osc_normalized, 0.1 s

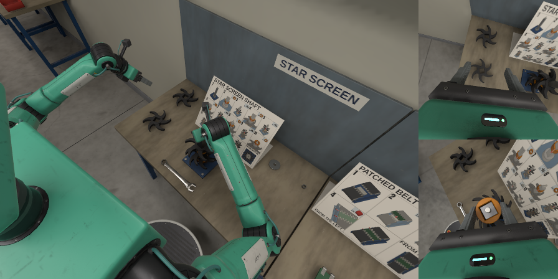R 545 47 248, 28 50 -82, 88 -47 1, 56. L 584 402 336, 56 -5 -82, -9 -100 0, 80. Base. Camera 147 -255 956, 46 30 -83, 57 -82 2

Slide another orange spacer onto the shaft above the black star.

[0.000, 0.000, -0.056, 0.000, 0.000, 0.000, 0.27, 0.000, 0.000, 0.000, 0.000, 0.000, 0.000, -0.45, 0.000, 0.000, 0.000]
